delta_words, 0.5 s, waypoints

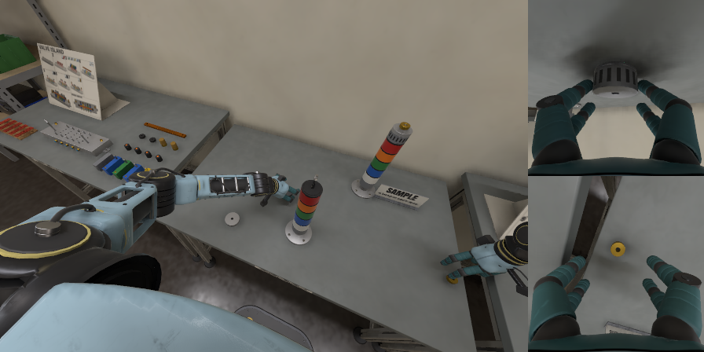R 601 636 159, 1 100 0, -100 1 -6, 80, tips 19 -48 131, 19 48 131, -19 48 131, -19 -48 131. L 100 677 481, 53 72 45, -65 0 76, 57, tips 19 36 131, 19 -37 131, -19 -39 131, -19 39 131. Base. Camera 710, 0 78 63, 100 0 0

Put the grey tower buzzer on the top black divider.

R right 0 close 1t500500500i500499499m500500500r500500500 L right 0 close 7t500496500i500503500m500509500r500491500 B500500500
